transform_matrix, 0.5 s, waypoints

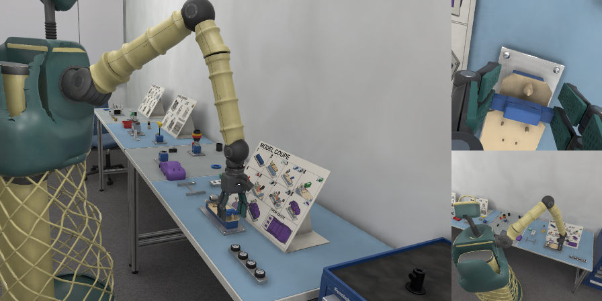R 172 -853 915, 0 1 -100, -86 50 0, 68. Base. Camera -867 -1480 1472, 81 52 -26, 55 -83 6
matrix: -0.504 -0.864 -0.002 0.172 -0.864 0.504 0.006 -0.853 -0.004 0.004 -1.000 0.915; gripper: 0.068
base: 0.000 0.000 0.000

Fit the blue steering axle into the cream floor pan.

matrix: -0.504 -0.864 -0.002 0.172 -0.864 0.504 0.005 -0.853 -0.004 0.004 -1.000 0.912; gripper: 0.056
